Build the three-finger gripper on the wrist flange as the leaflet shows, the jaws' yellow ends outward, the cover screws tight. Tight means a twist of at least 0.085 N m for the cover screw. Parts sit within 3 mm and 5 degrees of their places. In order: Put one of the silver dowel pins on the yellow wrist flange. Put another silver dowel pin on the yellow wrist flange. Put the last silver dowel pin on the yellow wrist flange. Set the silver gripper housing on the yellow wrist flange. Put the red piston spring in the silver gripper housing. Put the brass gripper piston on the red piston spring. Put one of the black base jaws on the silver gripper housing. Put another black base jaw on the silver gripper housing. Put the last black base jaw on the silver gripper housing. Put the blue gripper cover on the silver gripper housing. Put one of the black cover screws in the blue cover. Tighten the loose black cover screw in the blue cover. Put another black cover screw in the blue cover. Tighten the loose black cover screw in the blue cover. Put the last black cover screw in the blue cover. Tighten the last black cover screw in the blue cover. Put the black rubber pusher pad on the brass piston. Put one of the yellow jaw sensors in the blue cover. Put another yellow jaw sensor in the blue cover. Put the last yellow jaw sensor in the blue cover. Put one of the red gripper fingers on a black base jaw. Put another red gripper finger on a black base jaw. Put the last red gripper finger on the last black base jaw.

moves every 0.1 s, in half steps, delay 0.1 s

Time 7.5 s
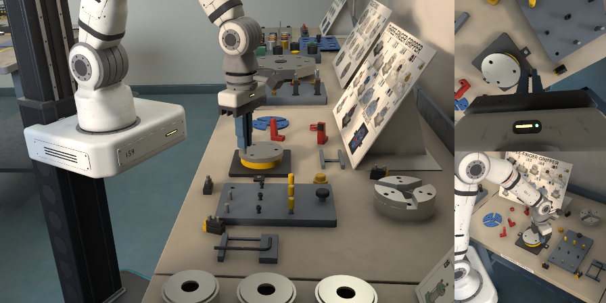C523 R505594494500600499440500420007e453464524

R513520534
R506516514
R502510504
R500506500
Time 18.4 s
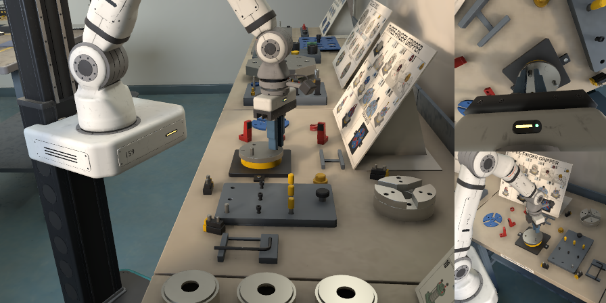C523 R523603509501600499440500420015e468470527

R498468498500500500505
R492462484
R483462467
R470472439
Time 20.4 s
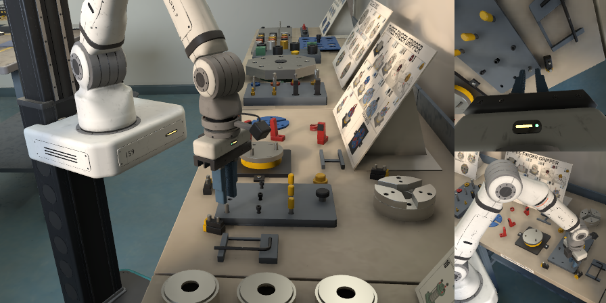C523 R494603449500600500440500420020e454475498

hold
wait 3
R500514500
R500526500
R500528500
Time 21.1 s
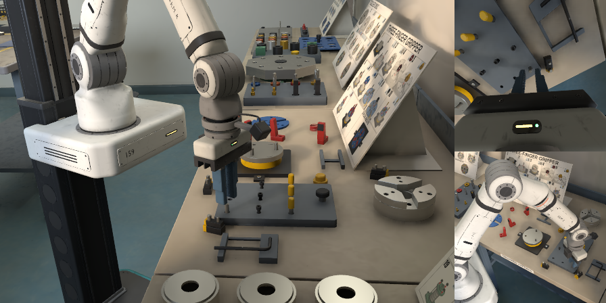C523 R494604449500600499440500420020e455475497

R500520500
hold
hold
R500500500
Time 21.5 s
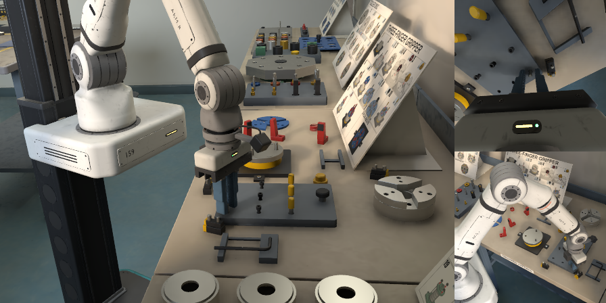C523 R494609449500600500440500420020e457477495

R500500502500500502480
hold
hold
hold
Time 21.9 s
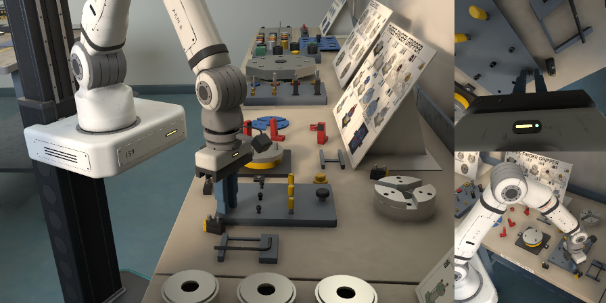C523 R494609449499600500440499420012e457477495

hold
hold
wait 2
R500480500
R500460502
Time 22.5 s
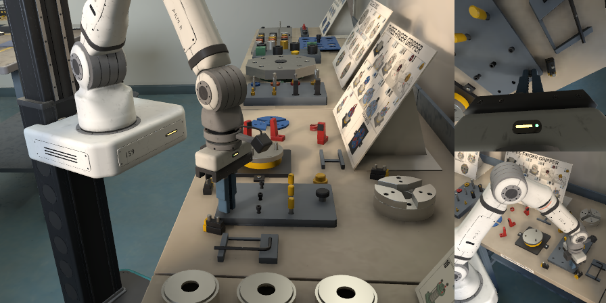C523 R494609449499600500440499420007e457477495

R503444516
R507440536
R516448566
R521462591
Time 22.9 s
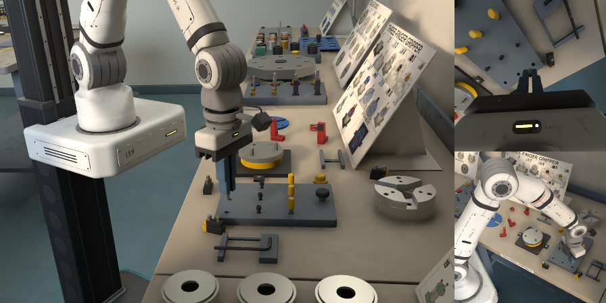C523 R495599452500600499440499420007e453472502

R525478607
R527488611
R527496611502500498500
R527498611
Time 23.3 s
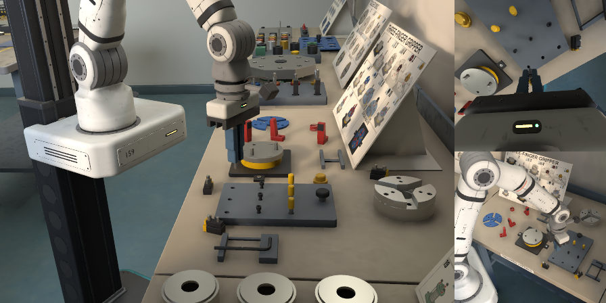C523 R500593473499600499440499420007e452466515

R526500611
R527500611
R527502611
R525504605
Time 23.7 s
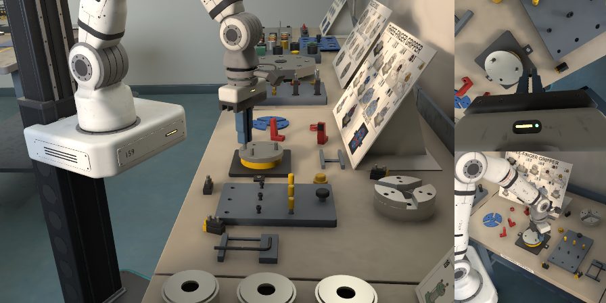C523 R506593497500600499440499420007e452463526

R521514589
R518522569
R511526542
R505522518
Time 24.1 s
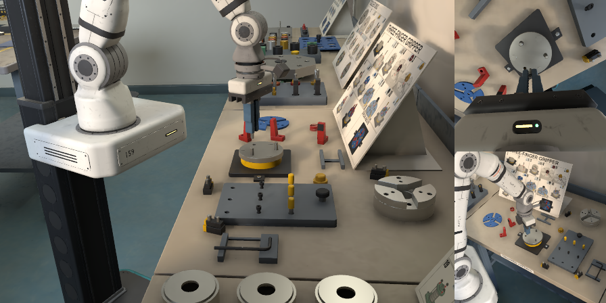C523 R510595516500600499440500420007e455463533

R502512504
R500504500
hold
hold
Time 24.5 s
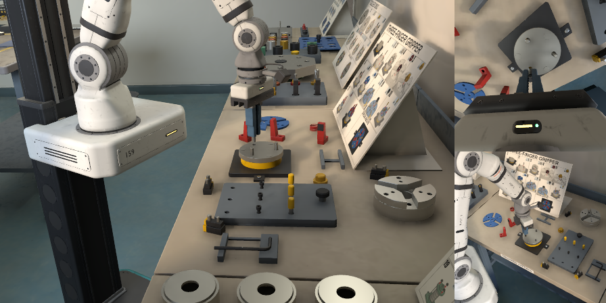C523 R511598518500600500440500420007e457464533

hold
hold
R500500500
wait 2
R500504500
R500508500500500498500
R500512500
R500516500
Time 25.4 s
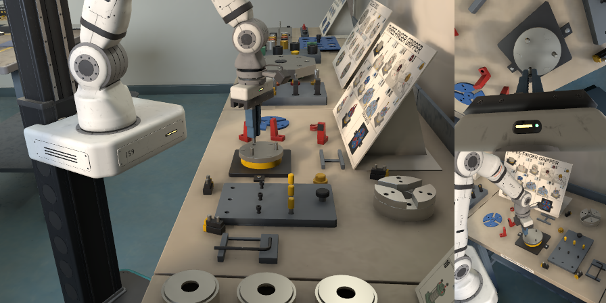C523 R511599518501600500440500420007e458464533

R500518500
R500518500
hold
hold
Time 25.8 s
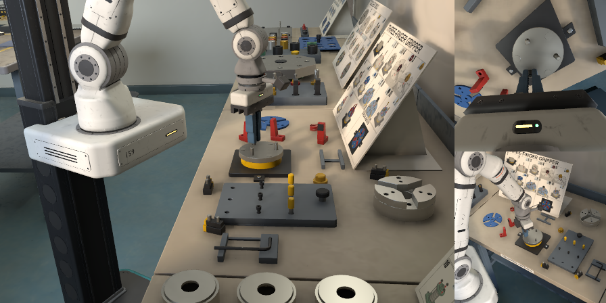C523 R511603518501600500440501420007e461466532

hold
R500502502500500500510
R500502502500500500508
hold
R500500500
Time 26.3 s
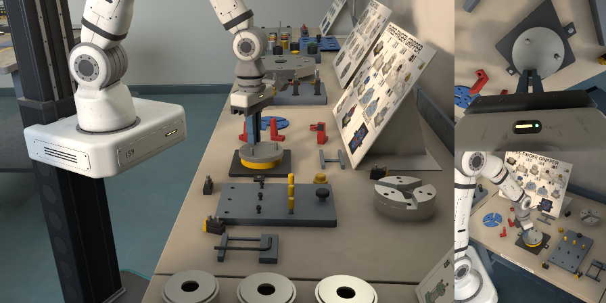C523 R511603518501600500440501420012e461466532

hold
hold
hold
hold
hold
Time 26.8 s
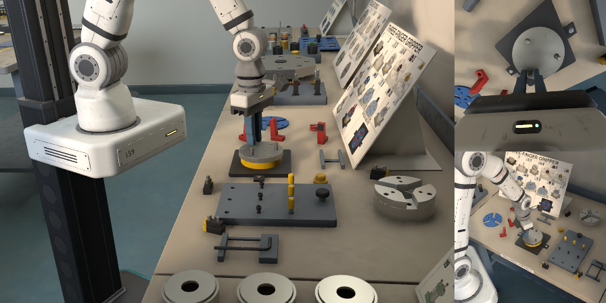C523 R511603518501600500440501420015e461466532

R500492500
R500484500
R498474500
R500468498500502500535
R512462488500504500500
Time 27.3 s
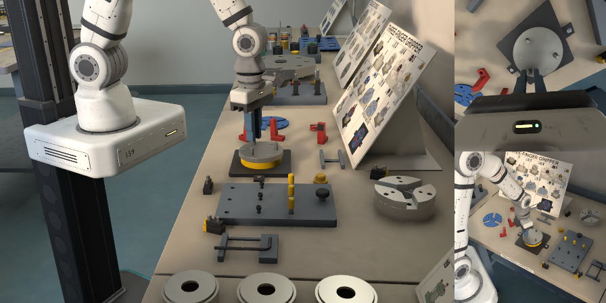C523 R511600518501600500440501420015e459465532

R523462473500506500500
R535474461500508502500
R541486455500510502500
R541496453500510500500
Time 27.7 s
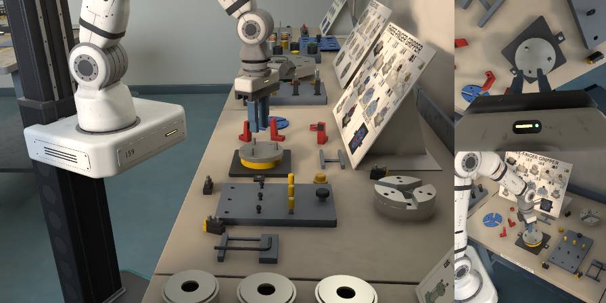C523 R514593514501600500437501422028e456464532

R541498453500510500500
R550500440498510500500
R564500428498512500500
R571500418500516500500
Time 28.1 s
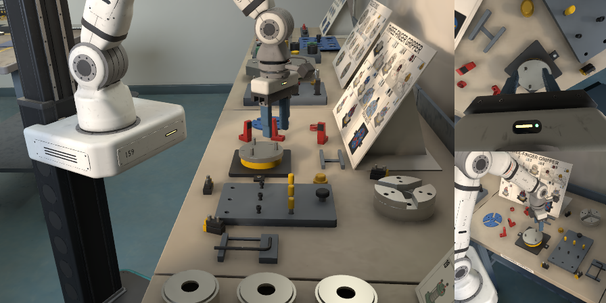C523 R523592504501600500432500427050e462467526

R573500418500516500500
R573500418500516500500
R571500418500516498500
R568498422500516498500
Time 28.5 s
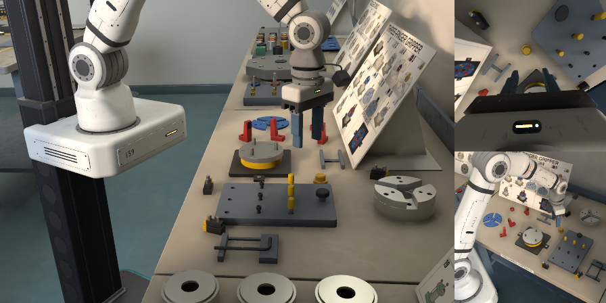C523 R538592487500600500424500435050e473476517

R562498428498514500500
R552500442498510500500
R541502453500508500500
R539500453500508498500
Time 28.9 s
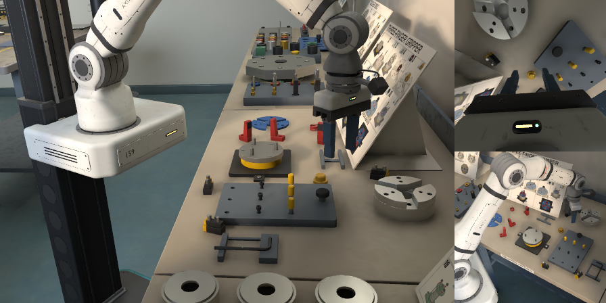C523 R551592472500600500418500443050e481487509

R546502449500510498500
R556512438500512500500
R560522430498514500500
R550534438498512500500
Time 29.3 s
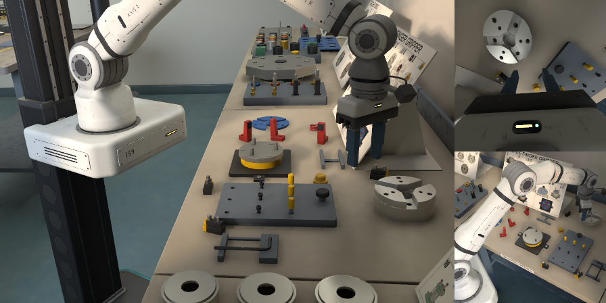C523 R562593459500600500413500450050e488498502

R537538459500510500500
R519534479500508500500
R508524492
R502512498
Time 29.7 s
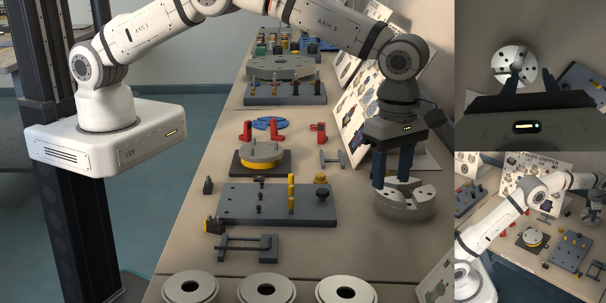C523 R570601450499600500410499457050e495513496

hold
hold
hold
hold
hold
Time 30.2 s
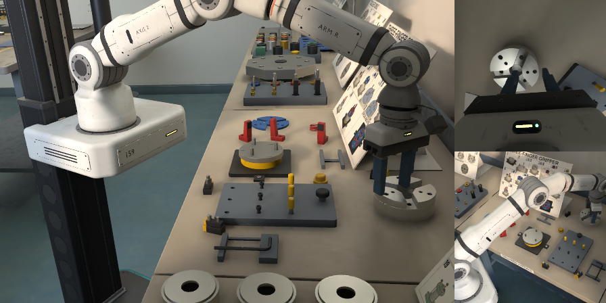C523 R571602450500600500410500457050e495514496

hold
R498512502
R496524502500500498500
R498526502
R500518500
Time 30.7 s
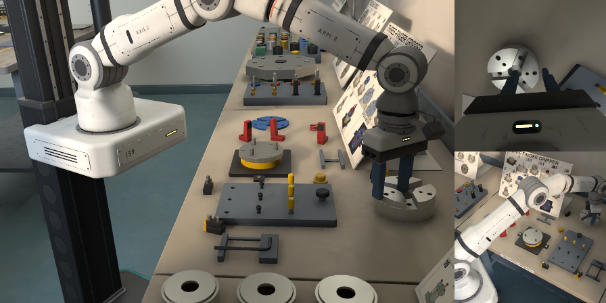C523 R570606450500600500410500457050e495515496

R500510500
hold
hold
R500498500500500500476
hold
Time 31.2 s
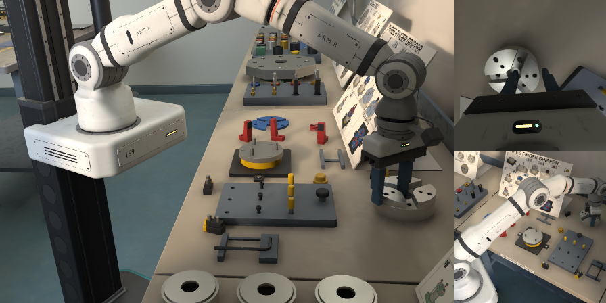C523 R570608450500600500410500457050e496516496

hold
hold
hold
hold
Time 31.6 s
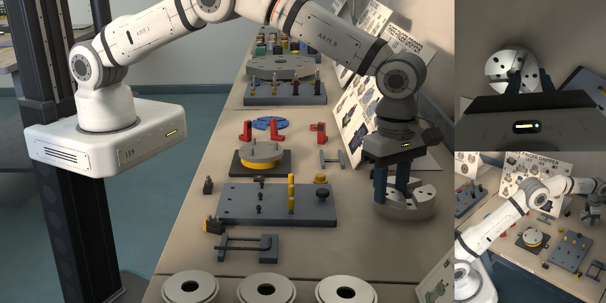C523 R570607450500600500410500457038e496516496

R498482502500494500500
R494462504500484500500
R481432519500466498500
R461412537500452498500
R442418558500446498500
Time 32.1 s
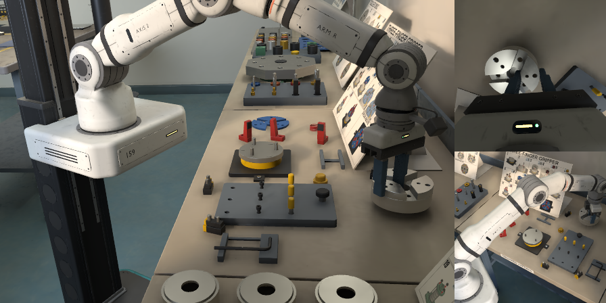C523 R569602451499600500416499446038e494510497

R430438570502444498500
R422458578502442498500
R420468579502440498500
R420476579502442500500
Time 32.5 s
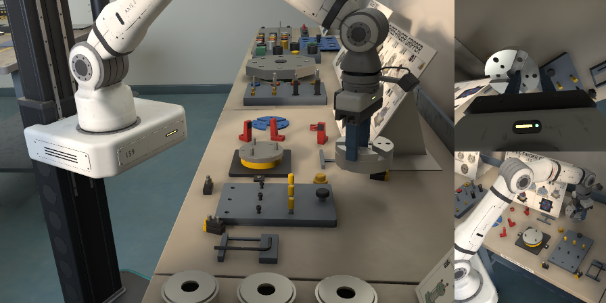C523 R555589464500600499444500417038e482489507

R422482576502444500500
R434488566502452500500
R446492556502462500500
R455494545502468500500
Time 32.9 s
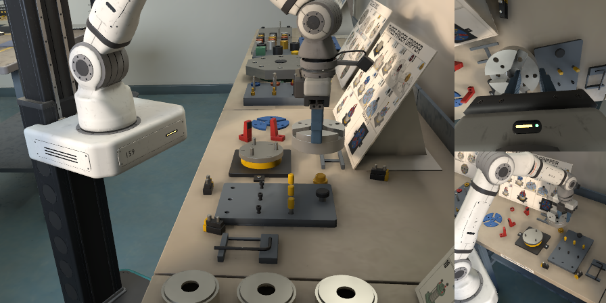C523 R540586480501600499481499402038e471475516

R459494541502472500500
R459494539502472500500
R457494541502470502500
R457496543502470500500
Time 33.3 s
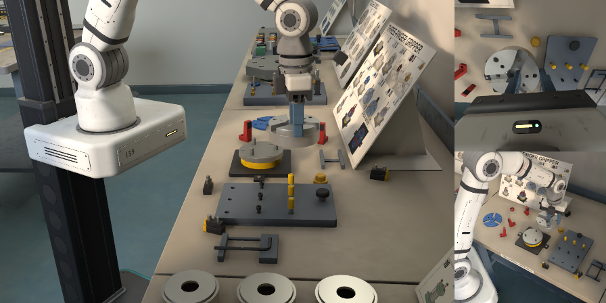C523 R531586489501600499503499400038e464469521

R457498543502470500500
R455506543502468500500
R457516541502466502500
R471518529502474502500
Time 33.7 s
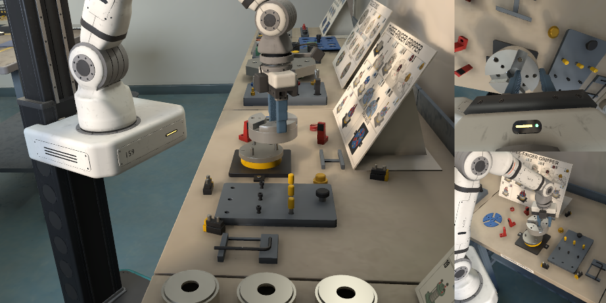C523 R522587498501600499526499404038e458465526

R486516512502486502500
R496508502502494500500
R498500500504498500500
hold
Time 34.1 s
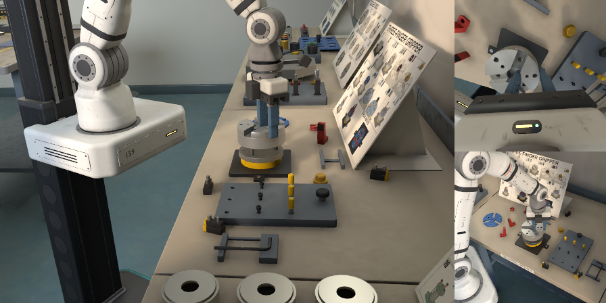C523 R518592501501600499539499408038e458465527

R500494500
R500496500502500502500
hold
R498494502
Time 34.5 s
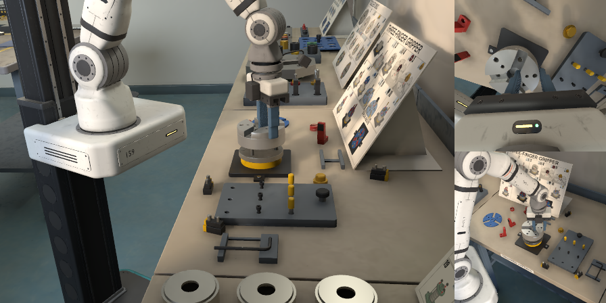C523 R518592501501600500539500408038e458465527

hold
hold
hold
R498498502
R498500502502500502500
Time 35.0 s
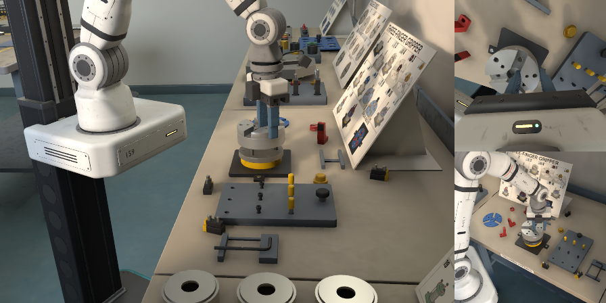C523 R518592501500600500539500408038e458465527

R498504502
R498506502
R498512502
R498514500
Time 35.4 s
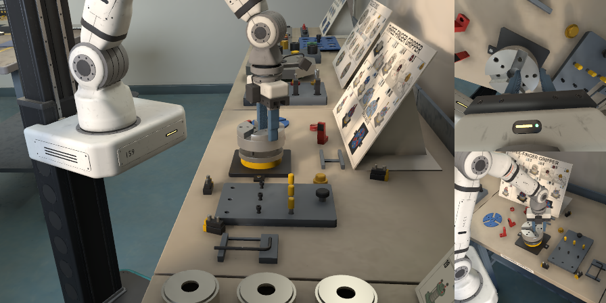C523 R518594502500600500539500408038e459466526

R500514500
R498508500
hold
hold
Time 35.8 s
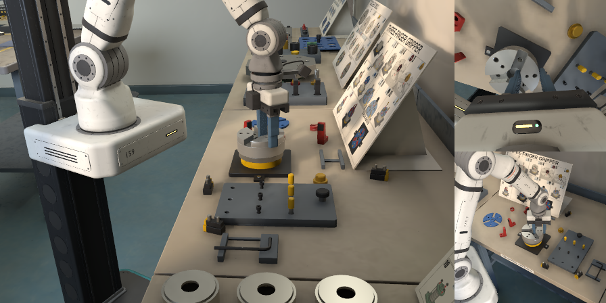C523 R518597501500600500539500408038e462467525

R500502500500500500510
R500502500500500500507
hold
hold
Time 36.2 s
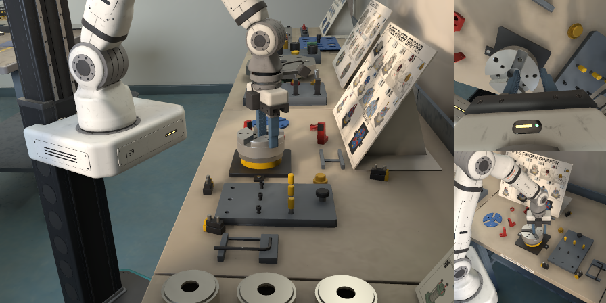C523 R518597501500600500539500408043e462467525

hold
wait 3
R500492502
R500484502
R500472500
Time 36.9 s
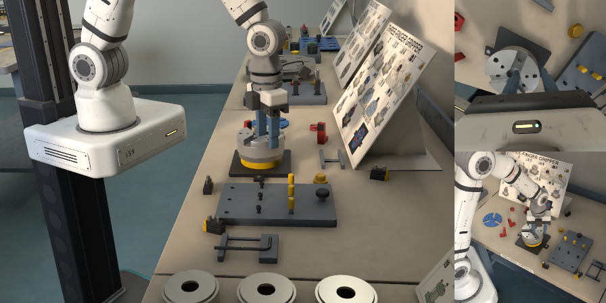C523 R518598501500600500539500408045e462467525

R500464502
R506460514
R519462531500500500489
R536474559
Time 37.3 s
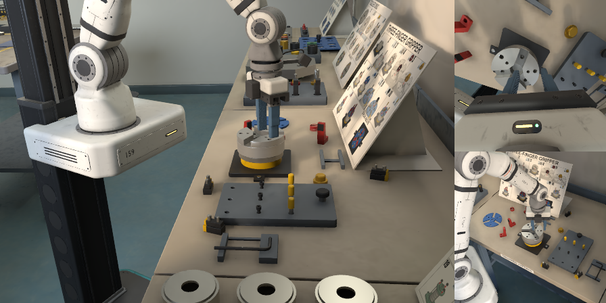C523 R518590503500600500539500408045e458465528

R549486581
R555496592
R555500594
R555504592
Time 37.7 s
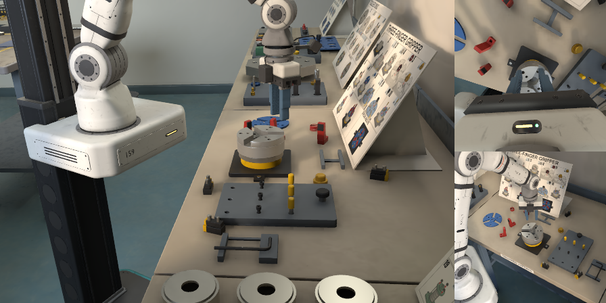C523 R527587518500600500539500408034e460465534

R557506592
R557512594
R555516594
R555524590
